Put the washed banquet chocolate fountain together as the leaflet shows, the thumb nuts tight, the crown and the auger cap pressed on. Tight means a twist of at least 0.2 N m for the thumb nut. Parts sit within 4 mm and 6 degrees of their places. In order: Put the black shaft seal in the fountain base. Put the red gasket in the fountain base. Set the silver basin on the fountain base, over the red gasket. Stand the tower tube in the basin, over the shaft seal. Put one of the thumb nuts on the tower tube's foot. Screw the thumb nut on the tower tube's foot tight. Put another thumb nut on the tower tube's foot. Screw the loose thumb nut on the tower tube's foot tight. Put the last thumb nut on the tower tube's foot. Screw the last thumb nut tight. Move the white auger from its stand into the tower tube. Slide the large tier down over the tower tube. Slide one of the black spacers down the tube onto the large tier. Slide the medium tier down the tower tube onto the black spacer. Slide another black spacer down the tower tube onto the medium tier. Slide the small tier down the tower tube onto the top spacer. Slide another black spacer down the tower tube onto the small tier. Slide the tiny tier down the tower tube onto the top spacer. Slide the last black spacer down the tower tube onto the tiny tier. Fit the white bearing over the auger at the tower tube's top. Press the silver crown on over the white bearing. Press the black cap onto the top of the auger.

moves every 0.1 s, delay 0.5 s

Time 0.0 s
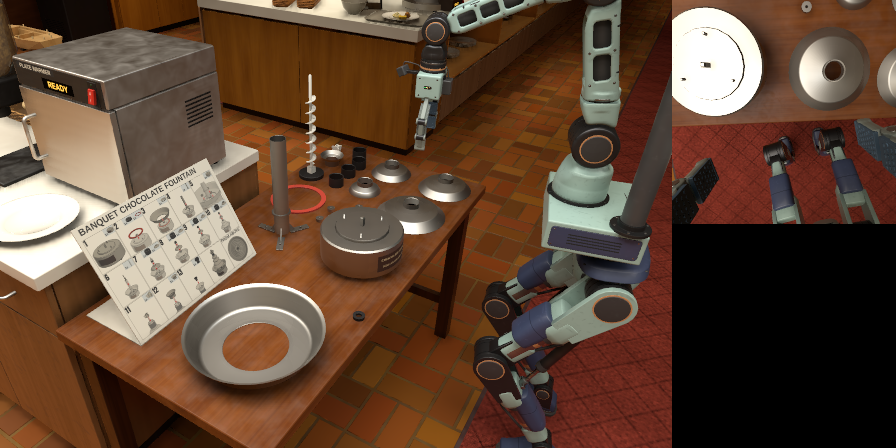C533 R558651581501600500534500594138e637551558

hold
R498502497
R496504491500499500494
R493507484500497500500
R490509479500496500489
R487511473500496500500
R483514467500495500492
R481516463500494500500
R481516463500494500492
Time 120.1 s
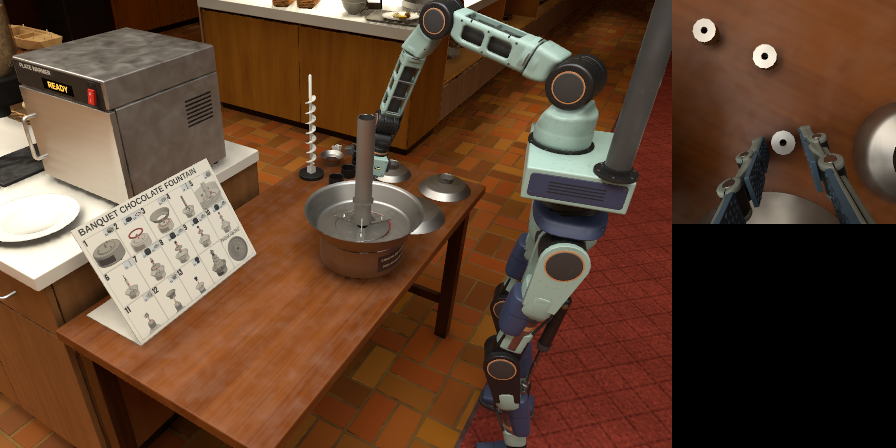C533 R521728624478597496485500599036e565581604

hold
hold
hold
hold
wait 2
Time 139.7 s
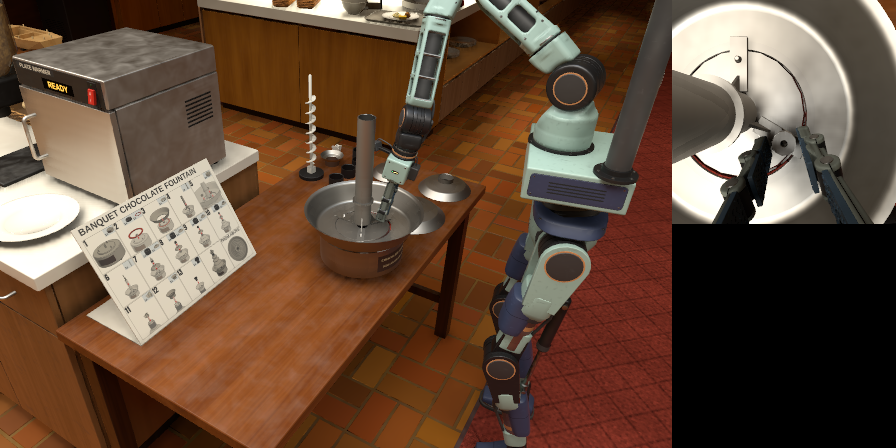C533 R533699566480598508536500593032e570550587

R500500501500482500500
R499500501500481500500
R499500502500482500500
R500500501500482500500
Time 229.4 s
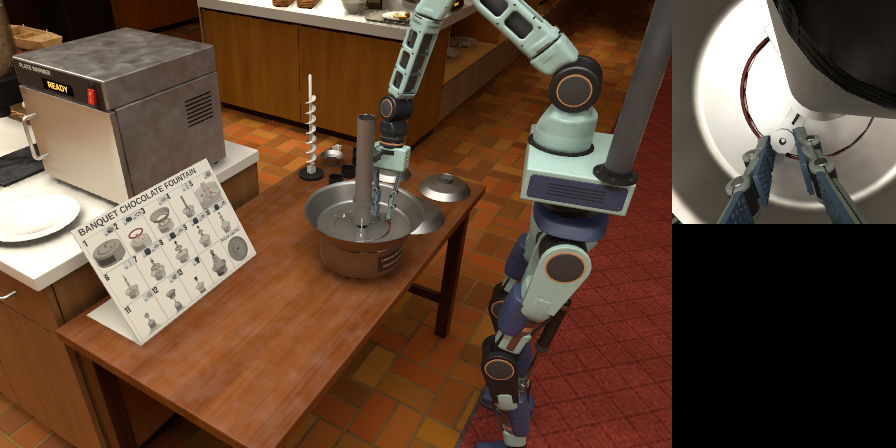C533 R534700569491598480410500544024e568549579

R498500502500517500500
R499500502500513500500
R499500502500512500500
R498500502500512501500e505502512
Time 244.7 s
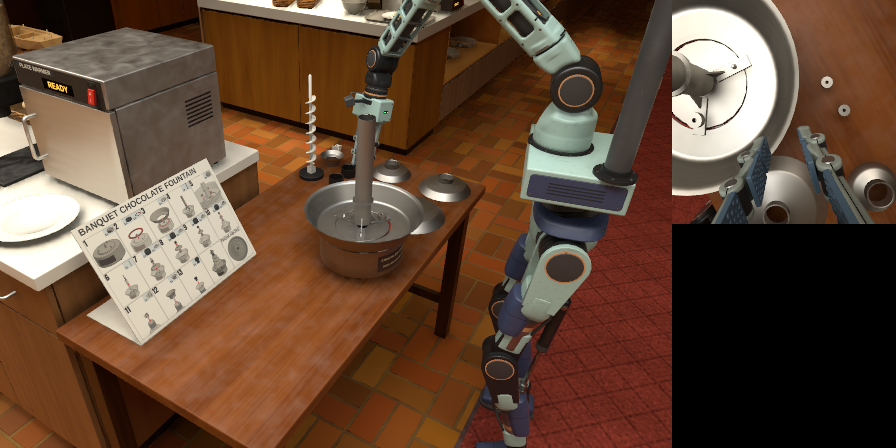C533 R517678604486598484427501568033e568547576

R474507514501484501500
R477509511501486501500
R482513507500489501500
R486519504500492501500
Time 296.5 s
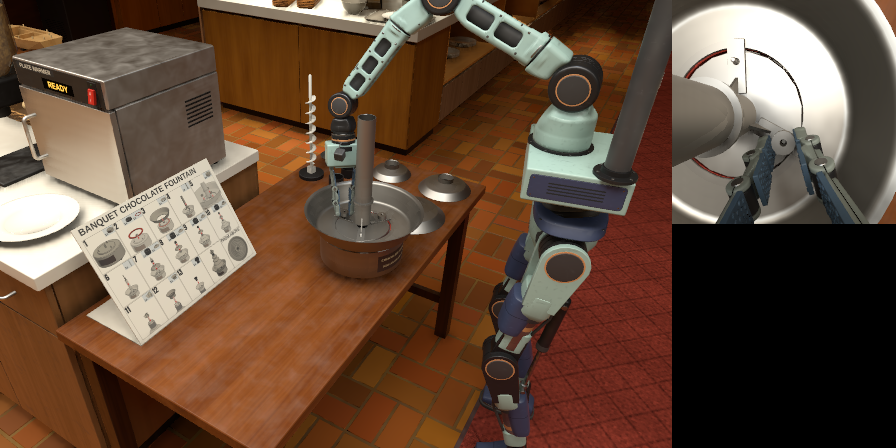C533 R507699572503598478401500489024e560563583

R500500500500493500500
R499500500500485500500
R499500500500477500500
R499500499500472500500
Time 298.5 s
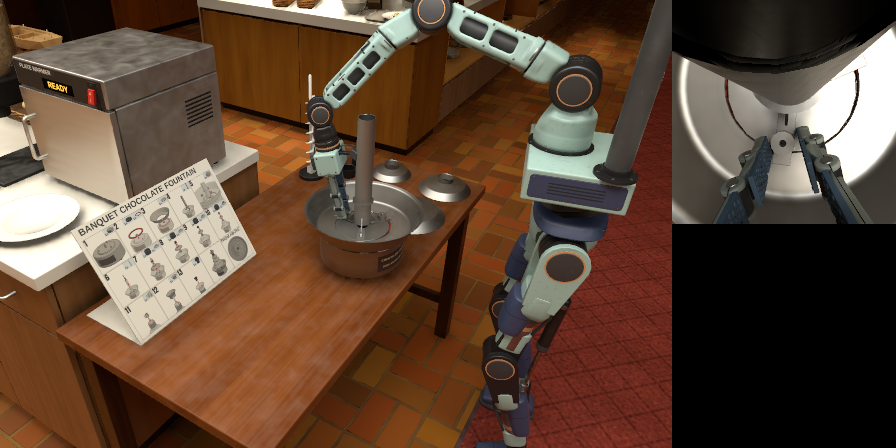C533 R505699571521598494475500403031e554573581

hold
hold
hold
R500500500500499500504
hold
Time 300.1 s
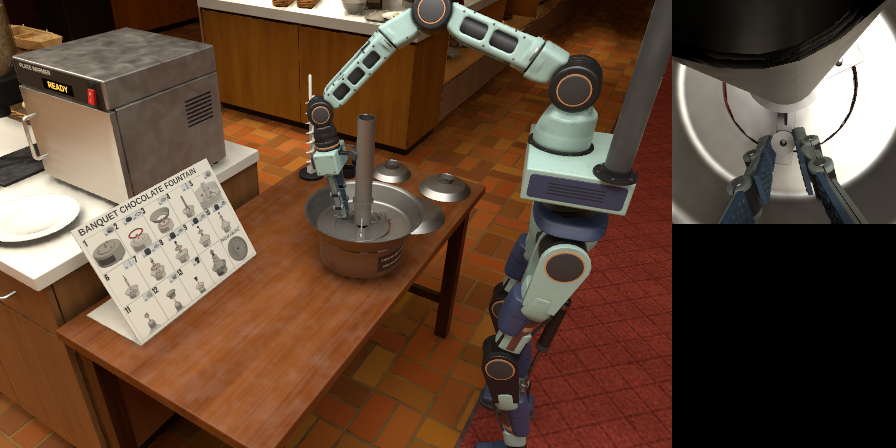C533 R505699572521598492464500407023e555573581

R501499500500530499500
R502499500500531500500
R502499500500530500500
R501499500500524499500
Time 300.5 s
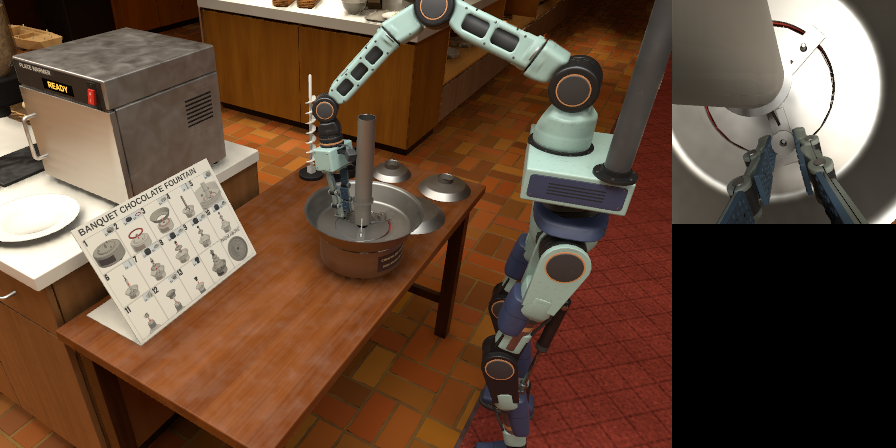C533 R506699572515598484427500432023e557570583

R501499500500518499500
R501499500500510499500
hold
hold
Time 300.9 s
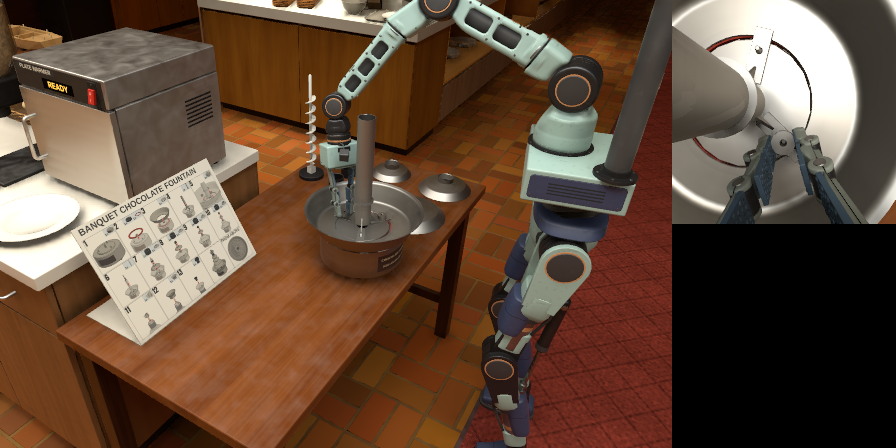C533 R506699572505598479404499472023e560565584

R500499500500500500514
R500499500500500500508
hold
R500500500
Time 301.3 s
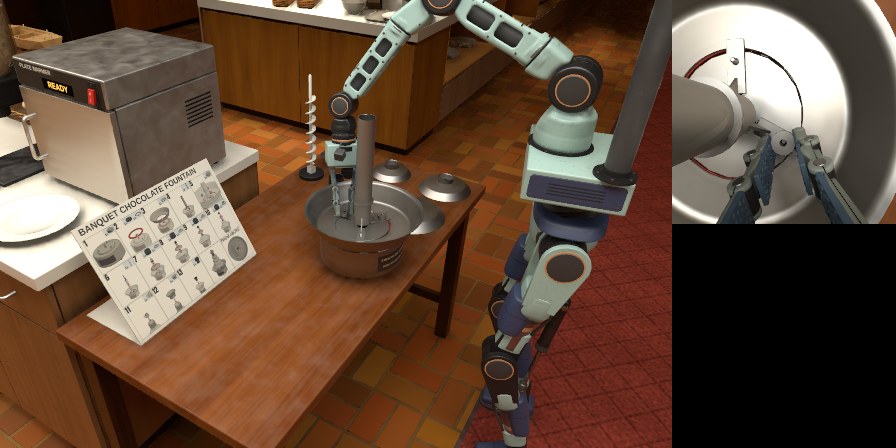C533 R507699572503598478401500489023e560564584

R500500500500498500500
R500500500500492500500
R499501500500486500500
R499501500500478500500
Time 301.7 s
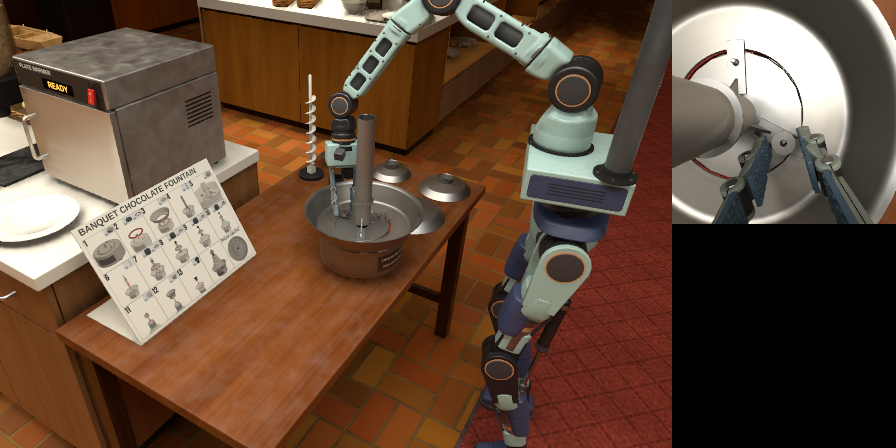C533 R507699572503598478401500489031e560564584

R499500500500471500500
R499500499500469500500
R499500499500469500500e493509494
R499500499500469500500
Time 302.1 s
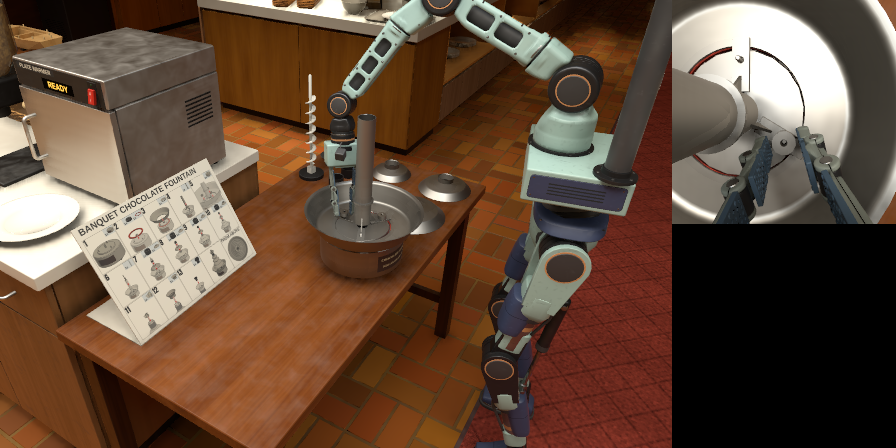C533 R507699572505598478402500478031e560565584

R499500499500469500500
R499500499500469500500
R499501499500470500500
R499501498500476500500
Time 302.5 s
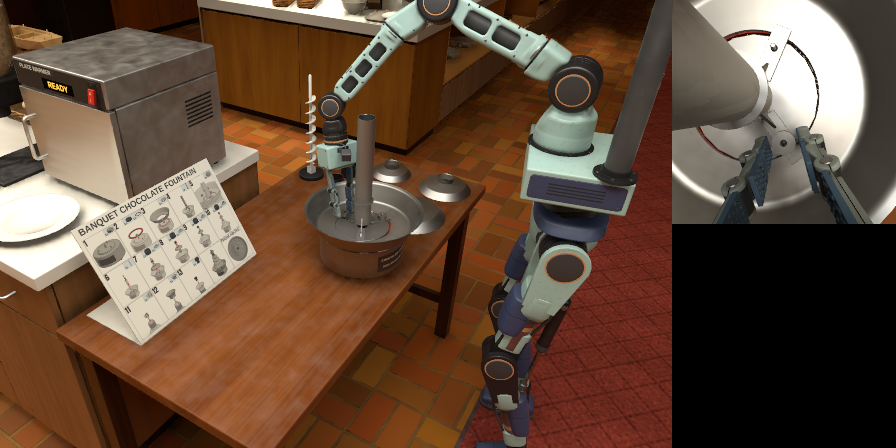C533 R506699572514598483422500438031e557569583

R499500499501482500500
R500499499500490500500
hold
hold
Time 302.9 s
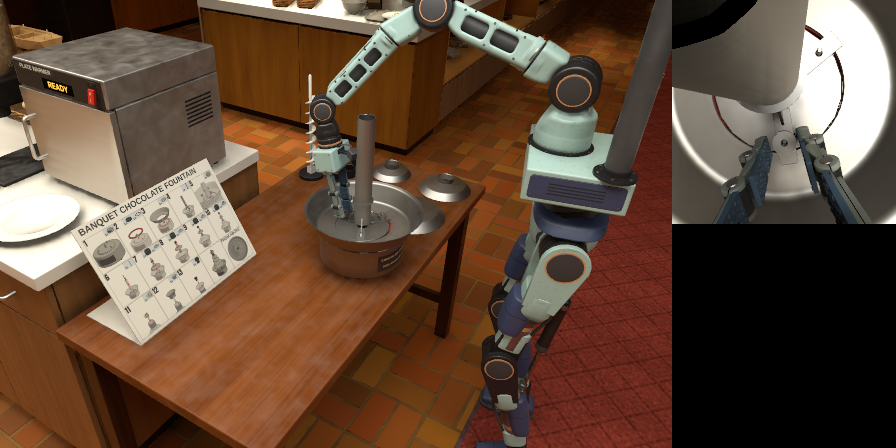C533 R505699572520597491458500409031e555572581

hold
R500501500500500500485
hold
hold
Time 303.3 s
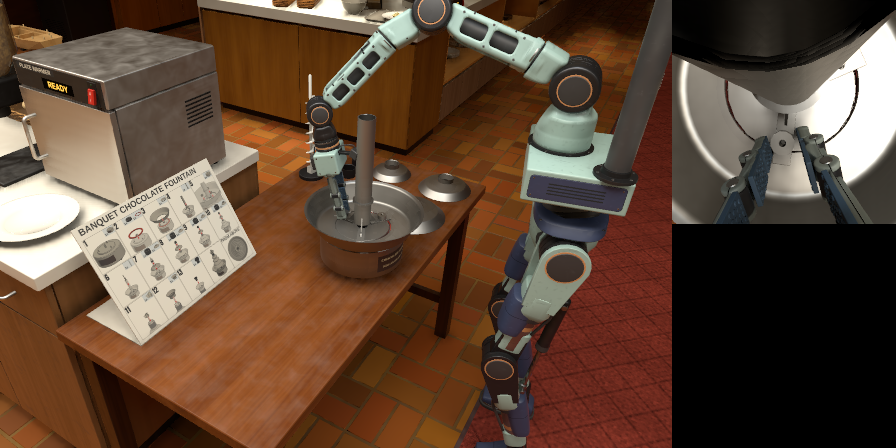C533 R505699571522597494475500403031e554573580

hold
hold
hold
hold
R499499500
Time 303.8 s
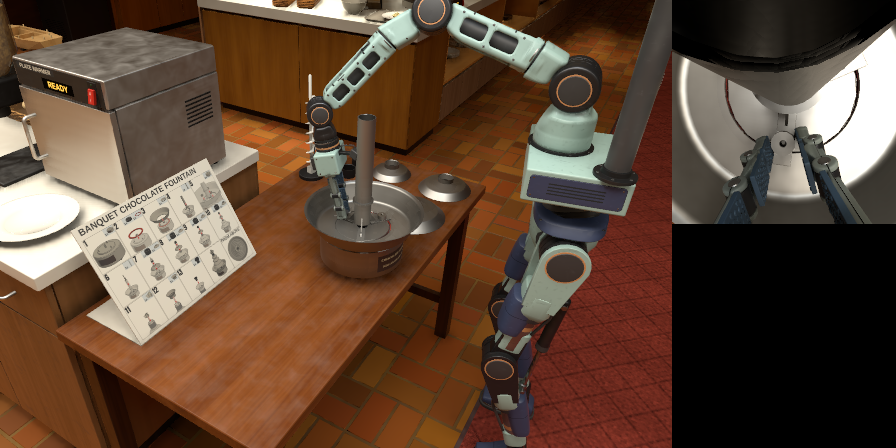C533 R505699572522597494475500403024e554573580

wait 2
R499499500500508501500
R499499500500516501500
R499499501500523500500
R499499501500528500500
R500499501501531500500
R500499501501532500500
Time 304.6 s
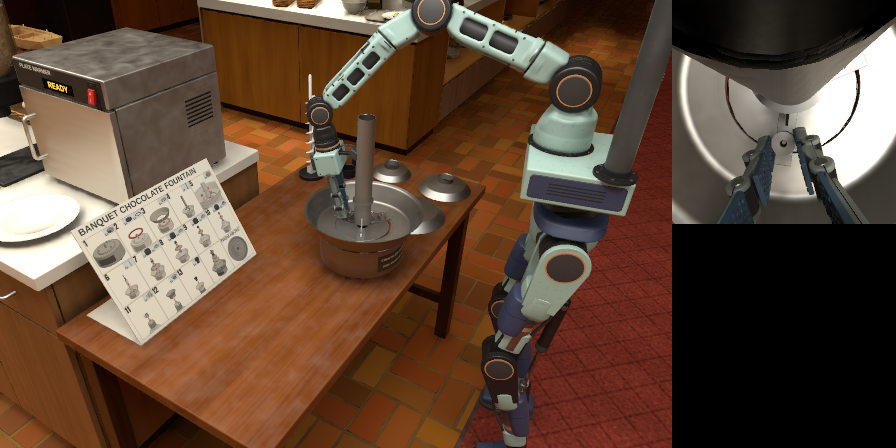C533 R505699572521597494471500404024e555573581

R500499501500532500500
R500499501500532500500
R500499500500531500500
R500499500500530500500e504488496
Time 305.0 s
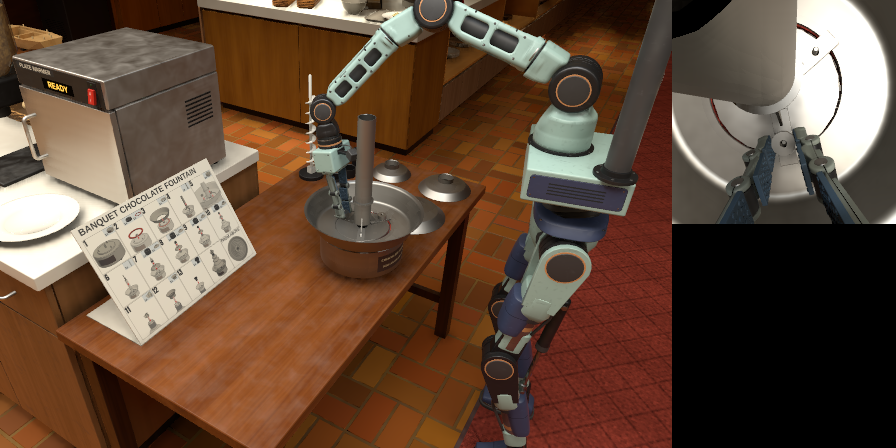C533 R505699572517598486436500423024e556571583

R500499500500526500500
R500499500501519500500
R500499500500510499500
R500499500500503499500
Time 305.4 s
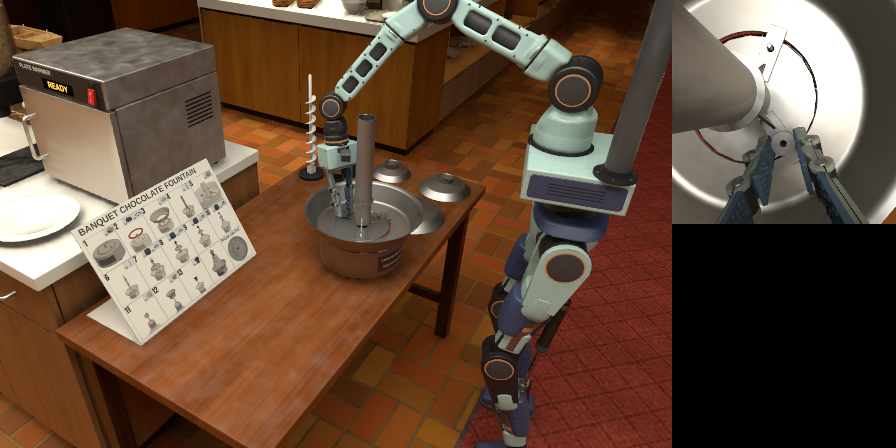C533 R506699572509598480408500461024e559567585

hold
hold
R499499500500500500515
R499499500500500500507
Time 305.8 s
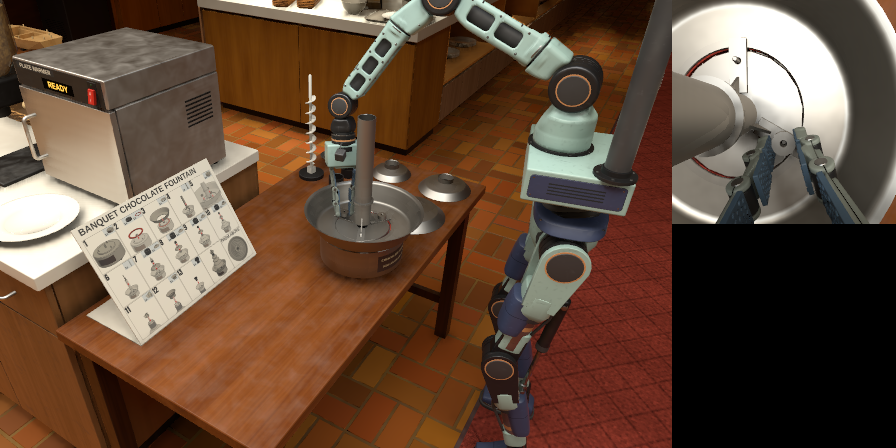C533 R507699572503598478401500488024e560564583

hold
hold
R501501500500496500500
R501500500500489500500
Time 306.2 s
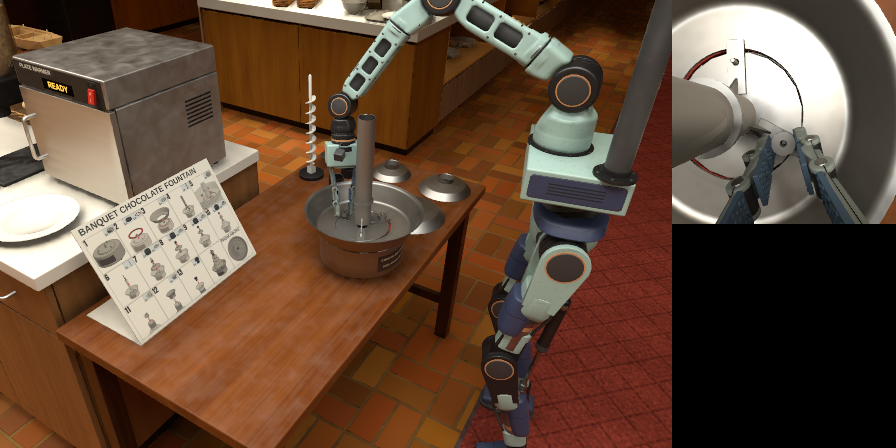C533 R507699572503598478401500489025e560564583

R500500500500481500500
R499500500500474500500
R498500499500470500500
R498501499500469500500
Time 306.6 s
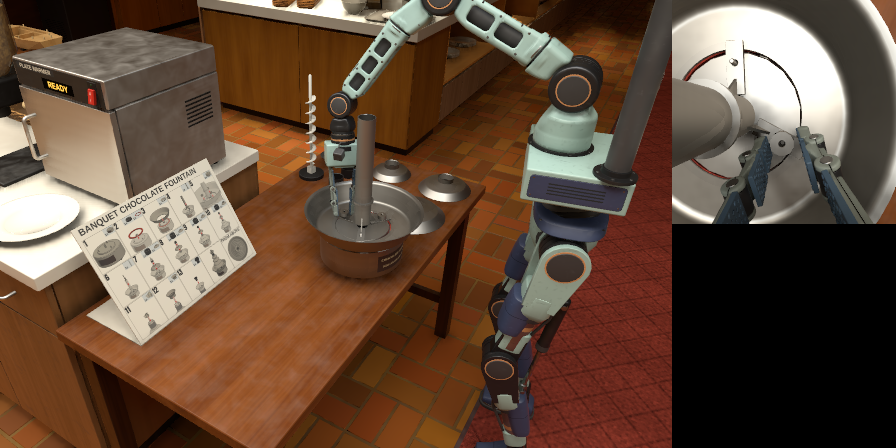C533 R506699572503598478401500487031e560564583

R498500499500469500500
R500500499500470500500
R500500499500470500500
R499500499500469500500
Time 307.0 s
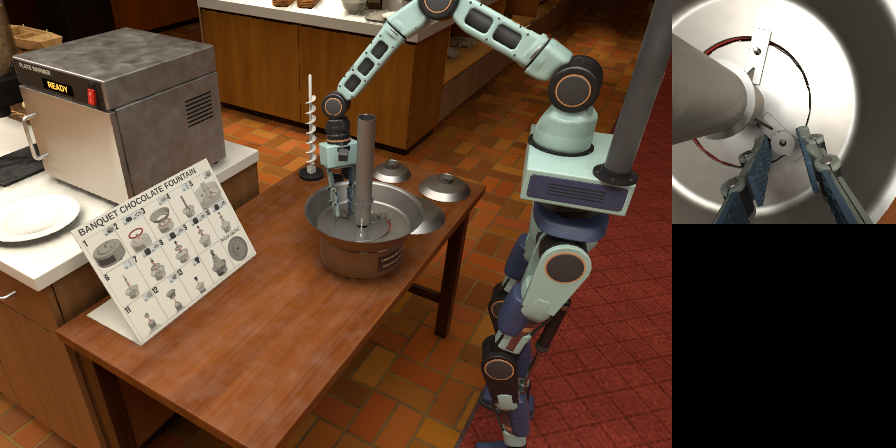C533 R506699572511598481412500452031e558568584

R499500498500472500500
R500500499500478500500
R500500499500486500500
hold
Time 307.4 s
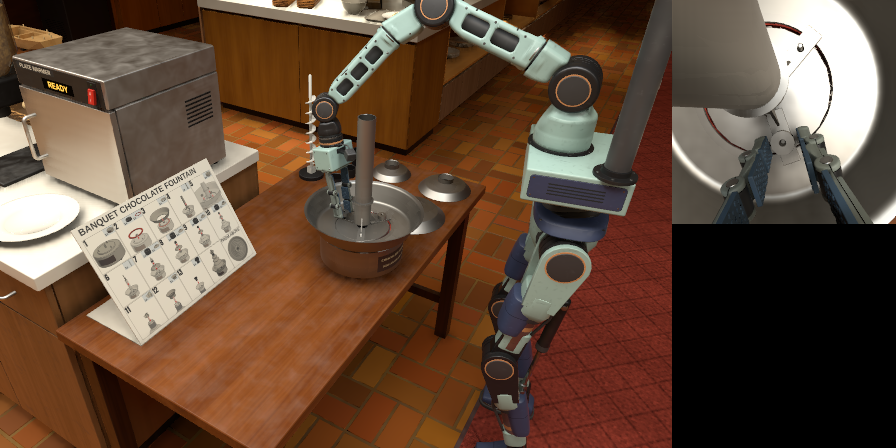C533 R505699572518598487443500418031e556571582

hold
hold
hold
R500500500500500500485
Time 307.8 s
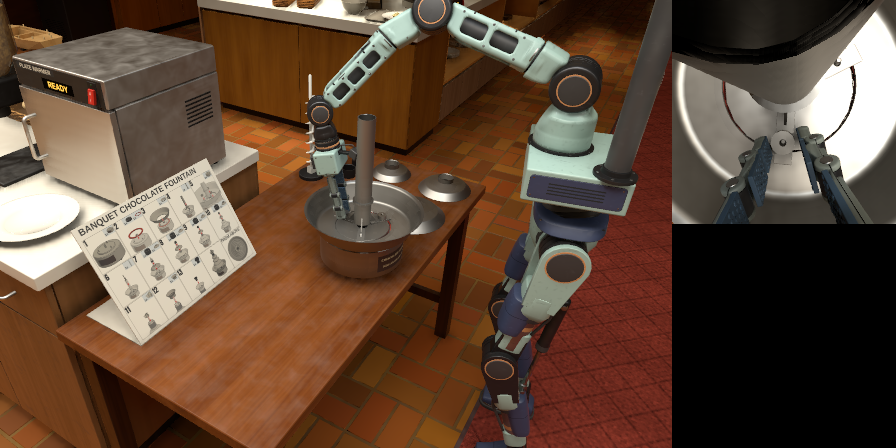C533 R505699571522597494474500403031e554573581

hold
hold
hold
hold
hold
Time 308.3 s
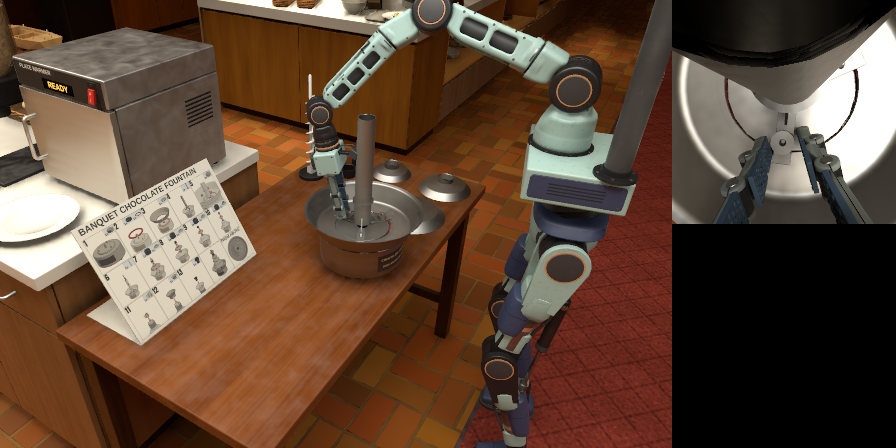C533 R504699571522597494475500403029e554573581

R500500500500507500500
R500500500500515500500
R501500500500523500500
R501500501500529500500
R501500500500530500500
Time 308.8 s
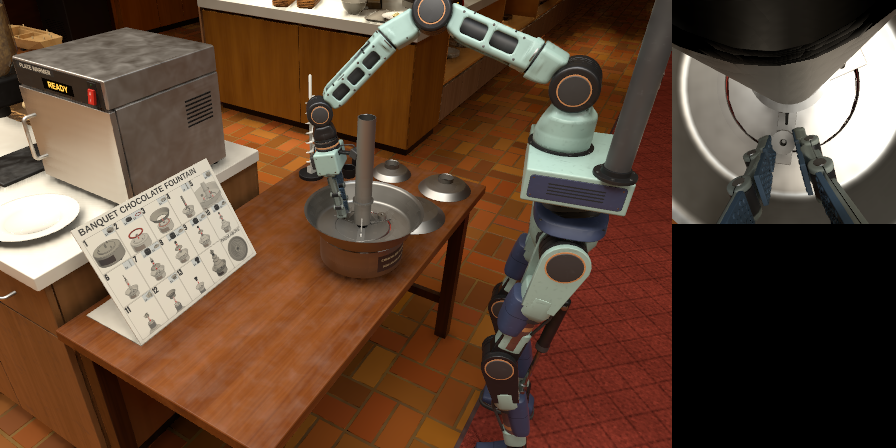C533 R504699572522597495475500403022e554573581

R501500500500531500500
R501500500500531500500e504490500
R501500500500531500500
R501500500500530499500
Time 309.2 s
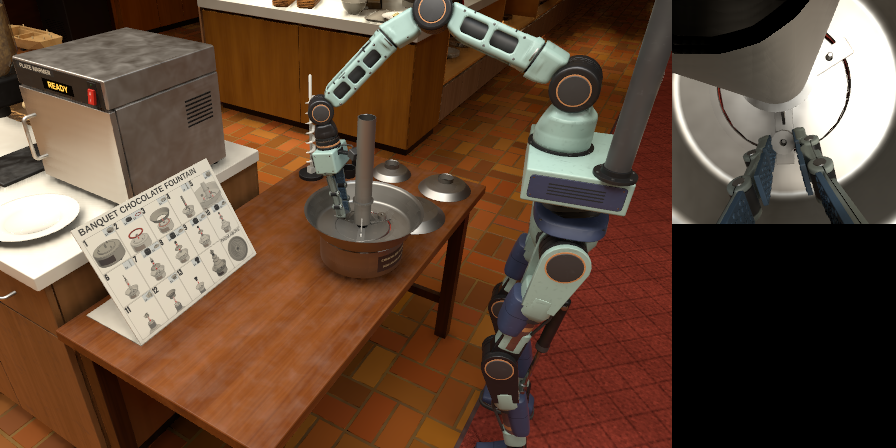C533 R505699572519598489450500413022e556572583

R501500500500529499500
R501500500500525499500
R501500499500518500500
R500500499500509500500
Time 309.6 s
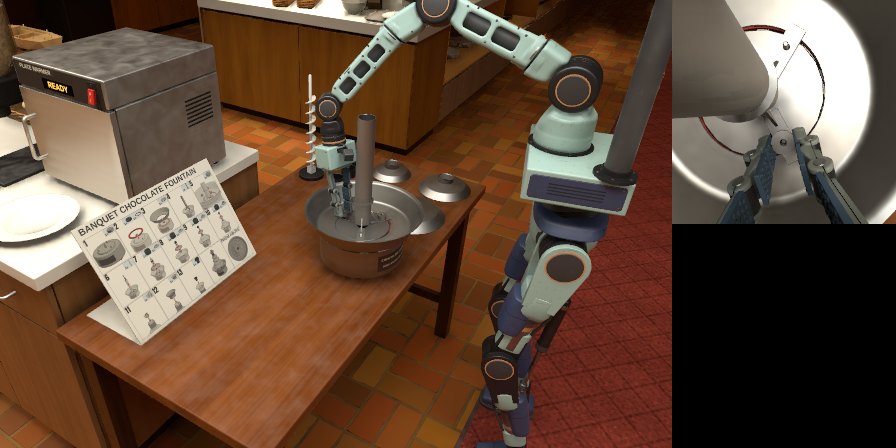C533 R506699572512598481416500446022e558567584

R500500499500503499500
hold
hold
R500500499500499500515
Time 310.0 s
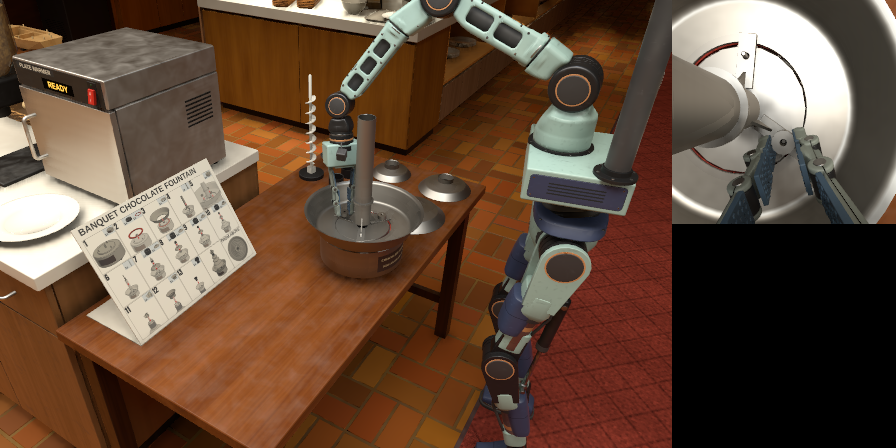C533 R507699572503597478401500484022e560564584

R500500499500499500508
hold
R500500501
R500500501500498500500
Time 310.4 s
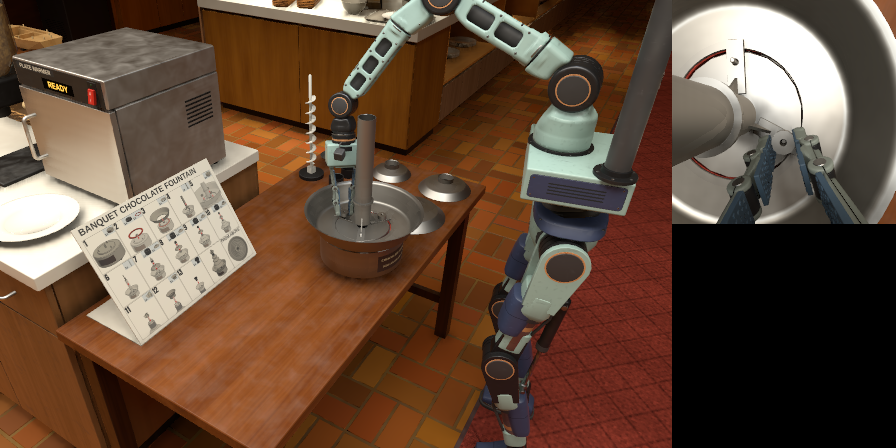C533 R507699572503598478401500490022e560564584

R500500501500492500500
R499500500500485500500
R499500500500478500500
R499500500500472500500
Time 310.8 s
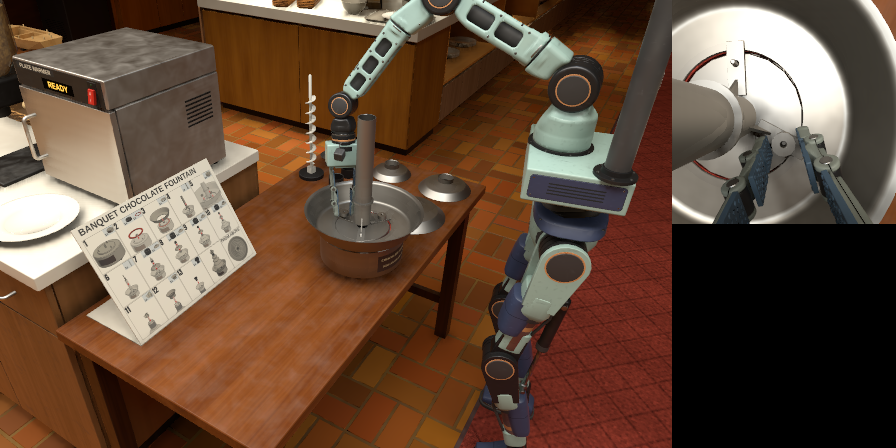C533 R507699571503598478401500489031e560564584

R499500499500469500500
R498500499500469500500
R498501499500469500500
R499501499500469500500
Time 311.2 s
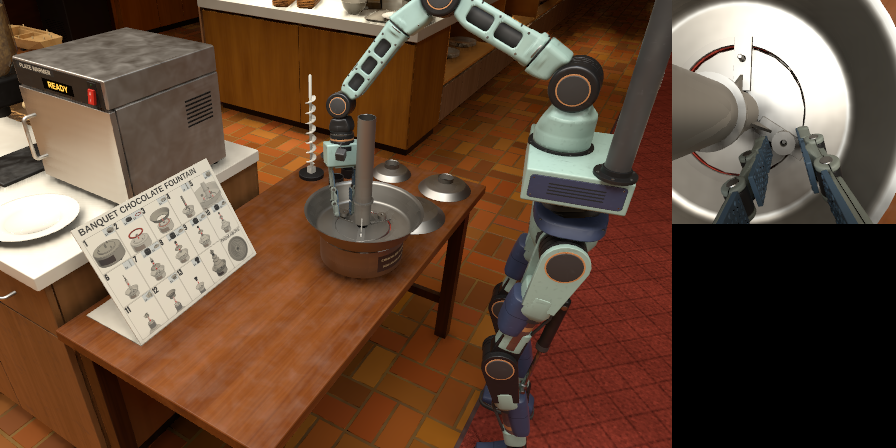C533 R506699572506598479404500473031e559566584

R499500498500469500500
R500500499500470500500
R499500500500476500500e496502491
R499500499500482500500
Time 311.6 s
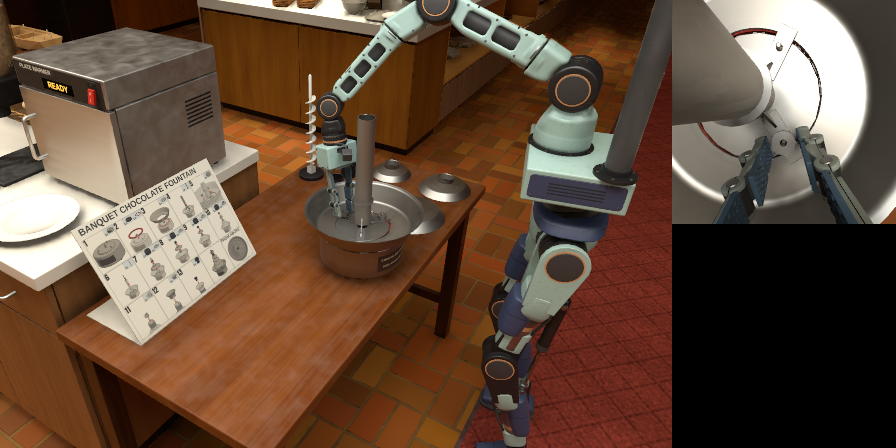C533 R505699572515597483426500433031e557570584

R500500499501490500500
hold
R500500500
hold
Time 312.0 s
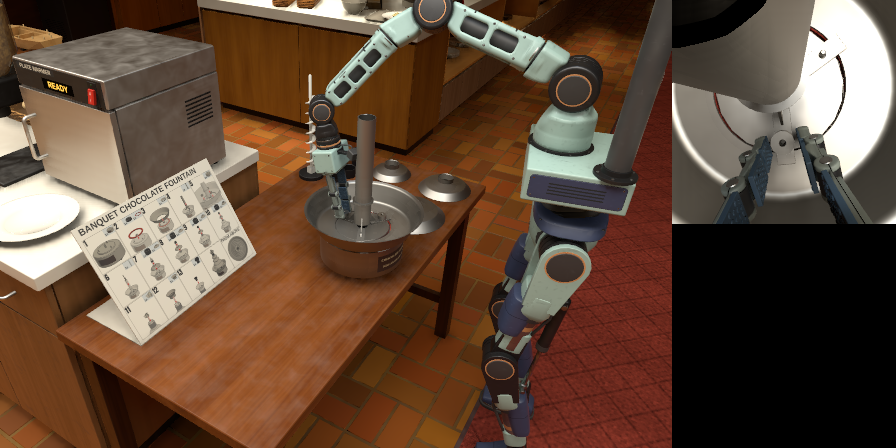C533 R505699572521597491463500407031e555573581

R500500500500500500485
R500500500
hold
hold
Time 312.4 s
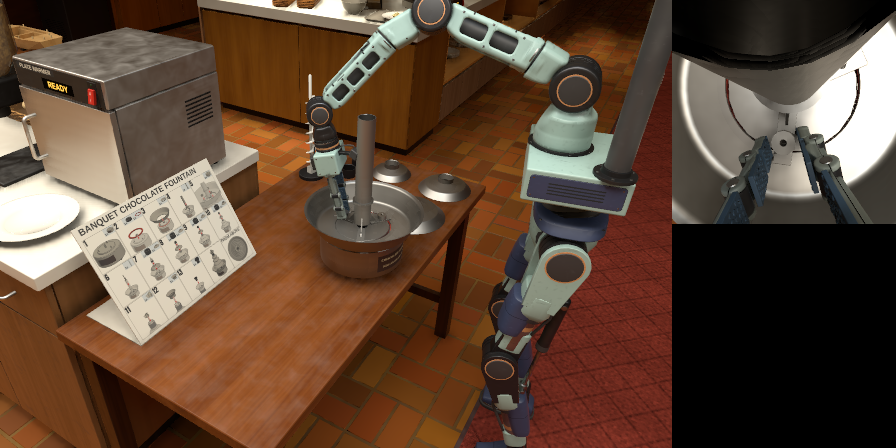C533 R505699572522597495475501403031e554573580

hold
hold
R500500500500507500500
R500500501500516500500
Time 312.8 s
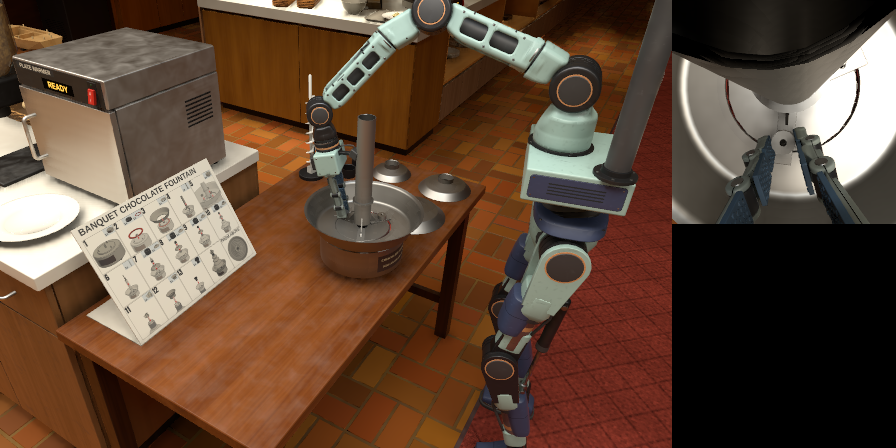C533 R505699572522597495475501403024e554573580

R500500501500523500500
R501500501500528500500
R501500501500531501500
R501500501500531500500
R501500501500530500500
R501500501500531500500
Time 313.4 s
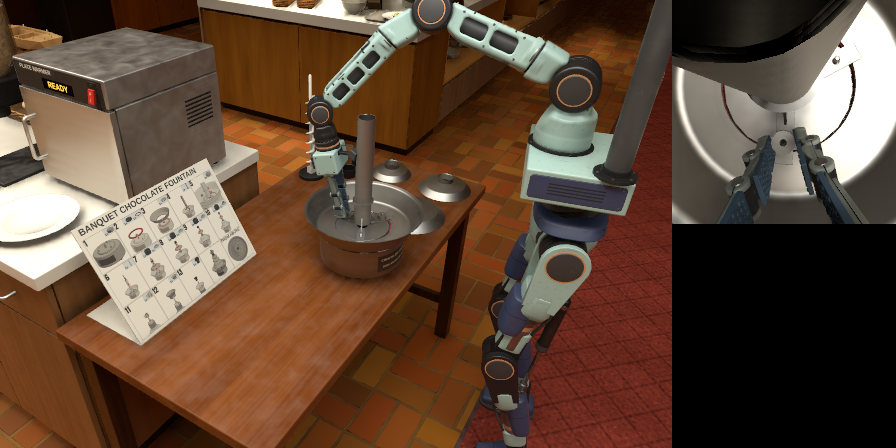C533 R505699572521597492460501408024e555572581

R501500500500531500500
R501500500500530499500
R501500500500524499500
R501500500500518499500
